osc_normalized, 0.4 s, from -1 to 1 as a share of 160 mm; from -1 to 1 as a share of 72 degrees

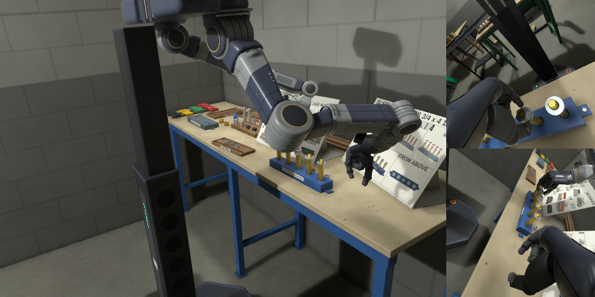R 376 -406 143, 0 0 -100, 14 99 0, 23, tips 16 20 124, 15 73 125, 7 43 74, -10 41 66, -22 39 60. L 438 -8 118, 0 1 -100, 98 17 0, 18, tips 15 -24 124, 15 -70 125, 6 -44 64, -10 -41 57, -22 -42 51. Base. Camera -357 -979 595, 43 83 -35, 87 -48 -8

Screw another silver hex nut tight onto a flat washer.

[0.000, 0.000, 0.000, 0.000, 0.000, 0.000, 0.52, 0.000, 0.000, 0.000, 0.000, 0.000, 0.000, 0.000, 0.000, 0.000, 0.000, 0.000, 0.000, 0.000, 0.000, 0.000, 0.000, 0.000, 0.000, 0.001, 0.001, 0.007, 0.47, 0.000, 0.000, 0.000, 0.000, 0.000, 0.000, 0.000, -0.001, 0.038, 0.001, -0.003, 0.031, 0.007, 0.014, 0.042, 0.000, 0.000, 0.000]
